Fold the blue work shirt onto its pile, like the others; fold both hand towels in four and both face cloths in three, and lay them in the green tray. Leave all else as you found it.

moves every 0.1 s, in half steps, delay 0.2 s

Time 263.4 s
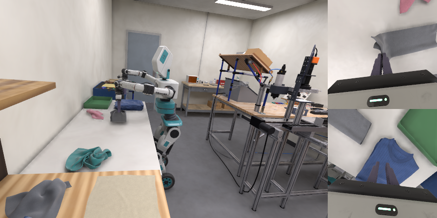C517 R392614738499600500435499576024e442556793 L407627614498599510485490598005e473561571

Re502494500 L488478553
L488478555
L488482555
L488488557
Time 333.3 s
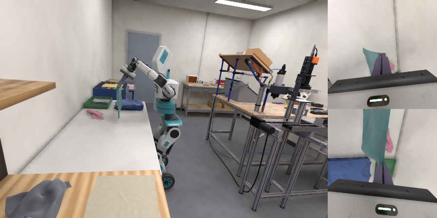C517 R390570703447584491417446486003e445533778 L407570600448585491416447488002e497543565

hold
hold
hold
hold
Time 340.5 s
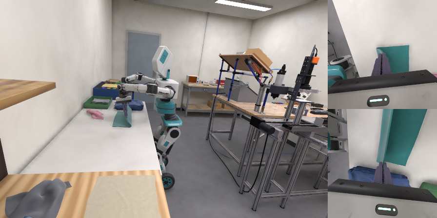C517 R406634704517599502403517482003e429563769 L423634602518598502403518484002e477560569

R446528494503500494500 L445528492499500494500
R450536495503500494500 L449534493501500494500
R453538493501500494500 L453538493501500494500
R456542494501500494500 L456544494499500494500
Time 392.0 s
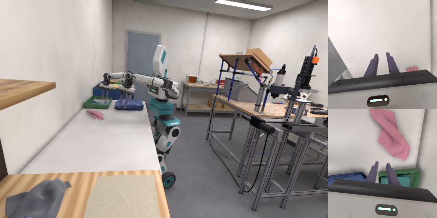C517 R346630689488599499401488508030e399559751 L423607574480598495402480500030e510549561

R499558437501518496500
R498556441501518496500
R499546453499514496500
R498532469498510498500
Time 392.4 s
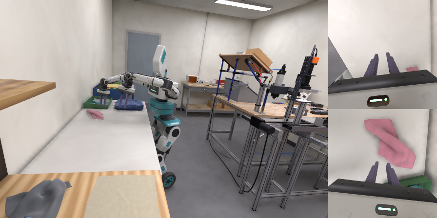C517 R346643675493600501403493522030e396563734 L423607574480598495402480500030e510549561

R498516486
hold
hold
R501512496500498500500
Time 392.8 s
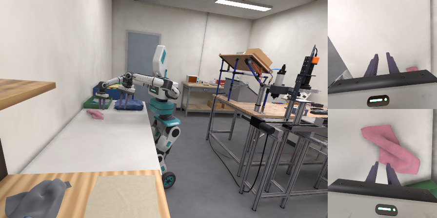C517 R346647671494600501404494526030e395566730 L423607574480598495402480500030e510549561

R501528492500496500500
R501542492500496500500
R501546494500496500500
R501540496
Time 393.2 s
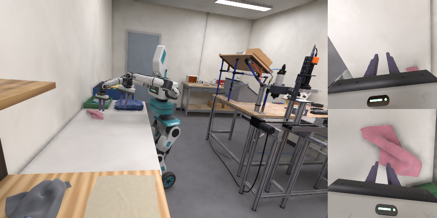C517 R346652670494600501403494524030e395569728 L423607574480598495402480500030e510549561

R500526500
R500512500
R500504500
hold
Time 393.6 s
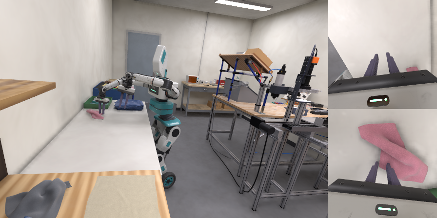C517 R347659669494600501403494523030e395572727 L423607574480598495402480500030e510549561

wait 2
R500502500
R500506500
R500508500
R500506500
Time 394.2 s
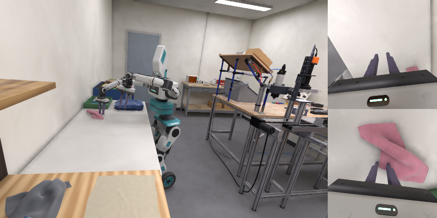C517 R347659669494600501403494523030e395573727 L423607574480598495402480500030e510549561

R500506500
R500508500
hold
hold
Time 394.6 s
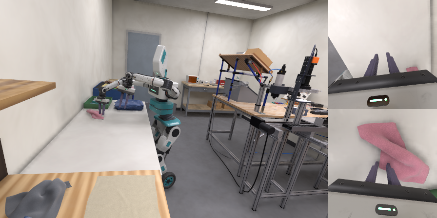C517 R346660669494600501403494523030e395573727 L423606574480598495402480500030e510549561

hold
R500506500
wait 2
R500508500500500498490
R500508500500500498490
R500506500500500500490
R502508500500500500490
R502508500500500498490
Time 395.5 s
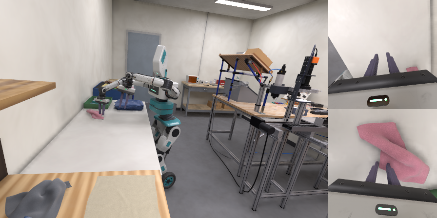C517 R346660669494600501403494523021e395573726 L423606574480598495402480500030e510549561

R504508501498498498493
R504508501498498498494
R502508500500500498500
hold
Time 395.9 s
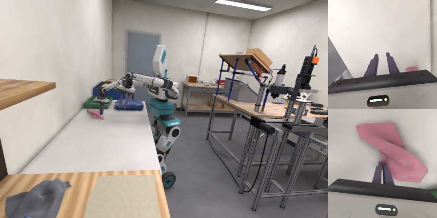C517 R346660670493600500403493523006e395573727 L423607574480598495402480500030e510549561

hold
hold
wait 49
R504490501500498500500
R506468501500498502500
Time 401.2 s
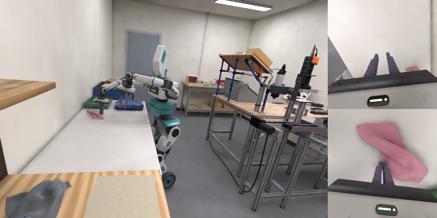C517 R346660669494600501403494523006e395573726 L423606574480598495402480500030e510549561

R506446499499498504490
R508432499499498504500
R512430500499494506500
R514430500499492508500
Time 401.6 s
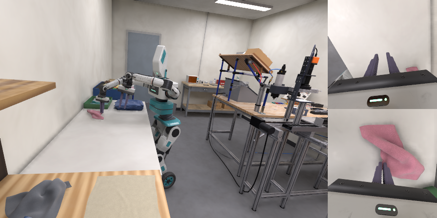C517 R347651669491600500403491522006e395567730 L423607574480598495402480500030e510549561

R518430501499490510500
R522432503499490510500
R526432504499490510500
R528434504499490510500e514460530
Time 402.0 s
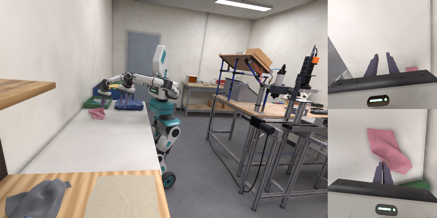C517 R351636669484599498402485515004e397559738 L423607574480598495402480500030e510549561

R530436504499490510500
R530436504499490508500
R532436505499490508500
R534436505499490510500
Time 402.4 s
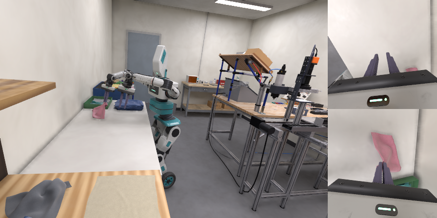C517 R357621670476597495403477508004e400551745 L423607574480598495402480500030e510549561

R534436503499490510500
R535438499499490510500
R537440497499490510500
R538440500499488510500e520472517
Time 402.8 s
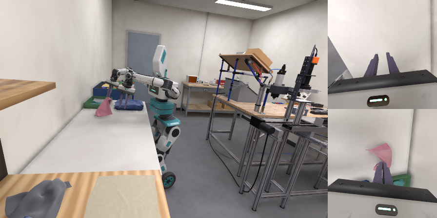C517 R365606671469595491405469501004e403545750 L423607574480598495402480500030e510549561

R540442500499488510500e520472517
R541442498499490510500e518476515
R541444498499490510500e516478512
R543446498499488510500e519476511
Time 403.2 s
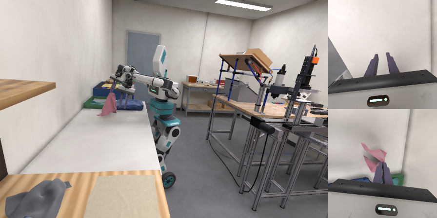C517 R373593671462592487408461494004e408540754 L423606574480598495402480500030e510549561

R545446498499488510500
R547446497499488510500
R549448495499490510500
R549452495499490510500
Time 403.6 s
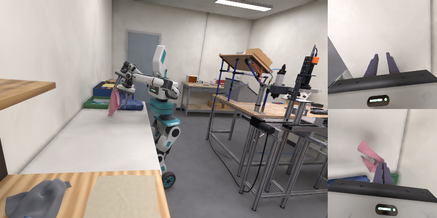C517 R383581670457588482412454487004e412535756 L423607574480598495402480500030e510549561

R539462496499492508500
R527474498499494506500
R514488498
hold
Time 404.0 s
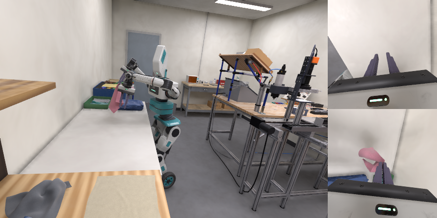C517 R393571669452585478417448482004e415531757 L423607574480598495402480500030e510549561

hold
hold
hold
hold
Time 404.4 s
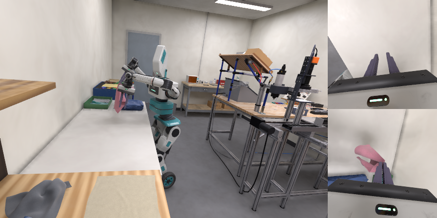C517 R394570669451584477417447481004e415530757 L423607574480598495402480500030e510549561

hold
hold
hold
hold
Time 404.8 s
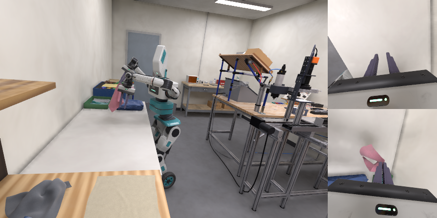C517 R394570669451584477417447481004e415530757 L423607574480598495402480500030e510549561

hold
hold
hold
hold
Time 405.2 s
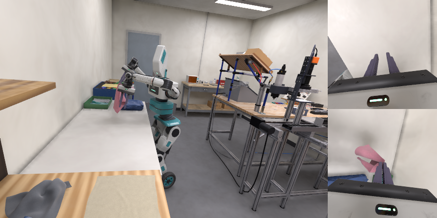C517 R394570669451584477417447481004e415530757 L423607574480598495402480500030e510549561

hold
hold
hold
hold
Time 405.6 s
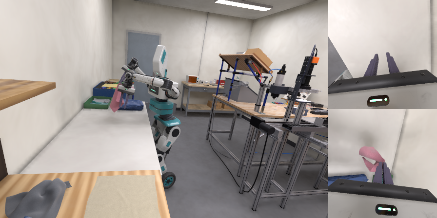C517 R394570669451584477417447481004e415530757 L423607574480598495402480500030e510549561

hold
hold
hold
hold
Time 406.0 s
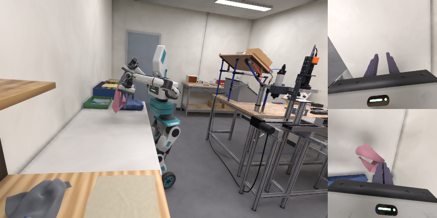C517 R394570669451584477417447481004e415530757 L423607574480598495402480500030e510549561

hold
hold
hold
hold
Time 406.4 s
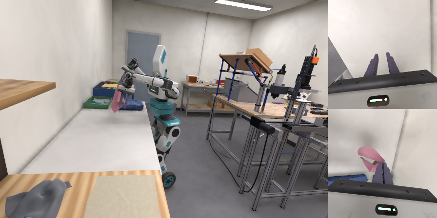C517 R394570669451584477417447481004e415530757 L423607574480598495402480500030e510549561

hold
hold
hold
hold
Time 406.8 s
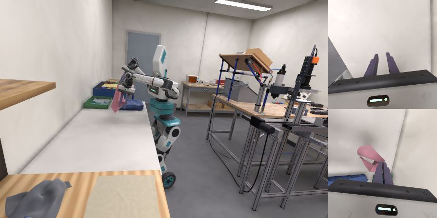C517 R394570669451584477417447481004e415530757 L423607574480598495402480500030e510549561

hold
hold
hold
hold
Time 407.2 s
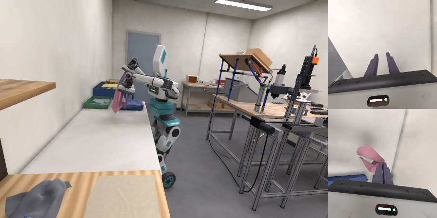C517 R394570669451584477417447481004e415530757 L423607574480598495402480500030e510549561

hold
hold
hold
hold
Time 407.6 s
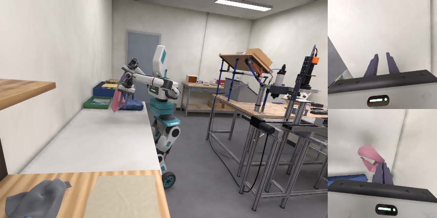C517 R394570669451584477417447481004e415530757 L423607574480598495402480500030e510549561

hold
hold
hold
hold
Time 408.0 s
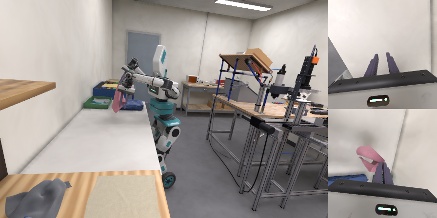C517 R394570669451584477417447481004e415530757 L423607574480598495402480500030e510549561

hold
hold
hold
hold
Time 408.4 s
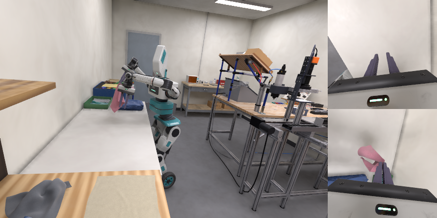C517 R394570669451584477417447481004e415530757 L423607574480598495402480500030e510549561

hold
hold
hold
hold
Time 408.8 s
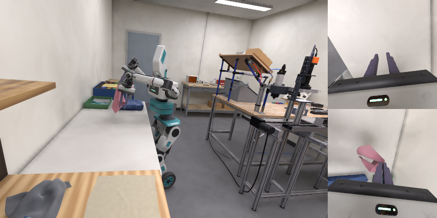C517 R394570669451584477417447481004e415530757 L423607574480598495402480500030e510549561

hold
hold
hold
hold
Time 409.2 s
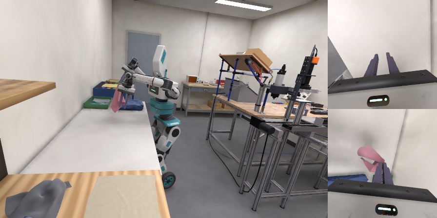C517 R394570669451584477417447481004e415530757 L423607574480598495402480500030e510549561

hold
hold
hold
hold
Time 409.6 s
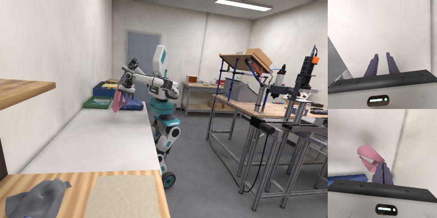C517 R394570669451584477417447481004e415530757 L423607574480598495402480500030e510549561

hold
hold
hold
hold
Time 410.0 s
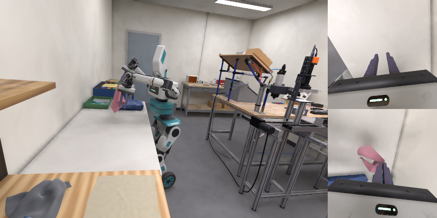C517 R394570669451584477417447481004e415530757 L423607574480598495402480500030e510549561

hold
hold
hold
hold
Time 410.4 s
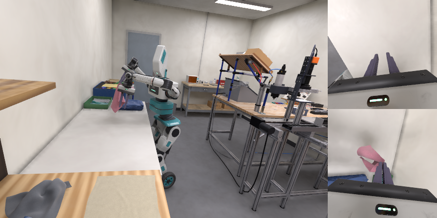C517 R394570669451584477417447481004e415530757 L423607574480598495402480500030e510549561

hold
hold
hold
hold
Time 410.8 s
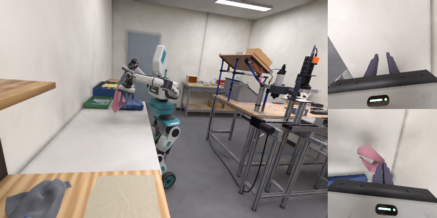C517 R394570669451584477417447481004e415530757 L423607574480598495402480500030e510549561

hold
hold
hold
hold
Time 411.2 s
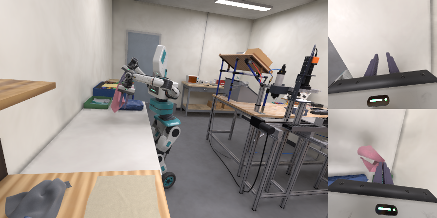C517 R394570669451584477417447481004e415530757 L423607574480598495402480500030e510549561

hold
hold
hold
hold
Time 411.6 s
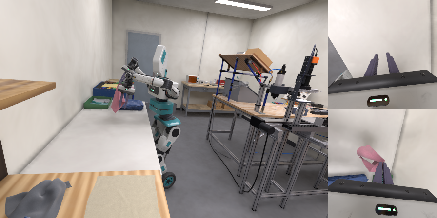C517 R394570669451584477417447481004e415530757 L423607574480598495402480500030e510549561

hold
hold
hold
hold
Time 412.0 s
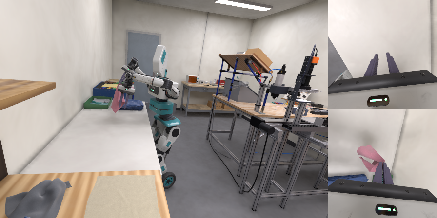C517 R394570669451584477417447481004e415530757 L423607574480598495402480500030e510549561

hold
hold
hold
hold
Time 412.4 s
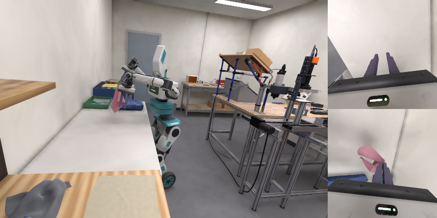C517 R394570669451584477417447481004e415530757 L423607574480598495402480500030e510549561

hold
hold
hold
hold
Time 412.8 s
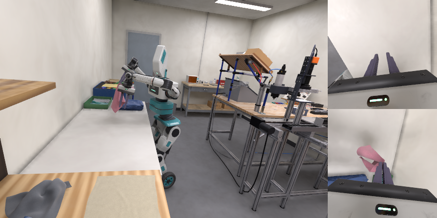C517 R394570669451584477417447481004e415530757 L423607574480598495402480500030e510549561

hold
hold
hold
hold
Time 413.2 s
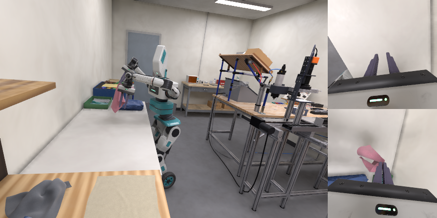C517 R394570669451584477417447481004e415530757 L423607574480598495402480500030e510549561

hold
hold
hold
hold
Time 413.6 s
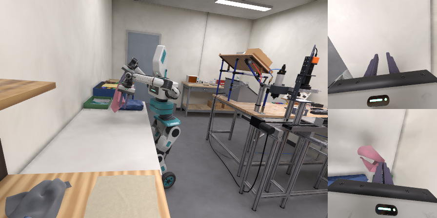C517 R394570669451584477417447481004e415530757 L423607574480598495402480500030e510549561

hold
hold
R500500500500496500500 L497500508506502499526
R500500500500490500500 L493500517514506498500
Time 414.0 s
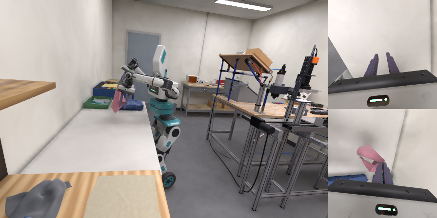C517 R394570669451584477417447481004e415530757 L423607574480598495402480500030e510549561

R500500498500486500500 L490500525520508499500
R500500498500486500500 L491500531523508497500
R500500500500486502500 L491502533525510498500
R500500500500484502500 L489502535525510498500
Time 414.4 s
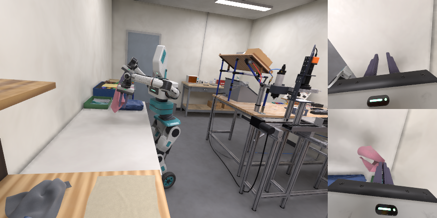C517 R394570669454584473419447474004e414532759 L421607579482598509402482502051e507551561

R500498500500484500500 L491500537525510498500
R500500500500484498500 L490500539525508498500
R500500500500484500500 L490500539525508498500
R500500500500484500500 L490500539525510498500e479514505
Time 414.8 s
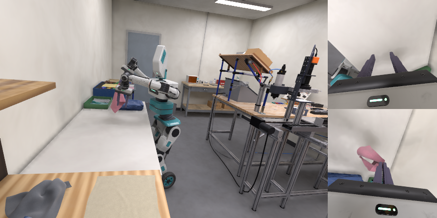C517 R394570669457584468423447465004e413535762 L419607588485595529402483506056e503555561

R500500500500484500500 L490500541527510498500e477512507
R500500500500484500500 L490500541527510498500e477520507
R500500500502484500500 L492498543525510498500
R500500500502484500500e501506510 L492498543525508498500
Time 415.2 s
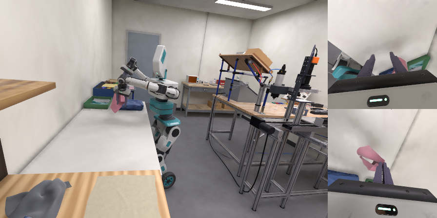C517 R394570669461584463428447455004e413538764 L417607597490587548402483511056e498559562

R500498500500484500500 L491498545525508498500
R500498500500484500500 L491498545525506496500
R500500500500482500500 L489500547525504492500
R500500500500480500500 L489500547526502490500
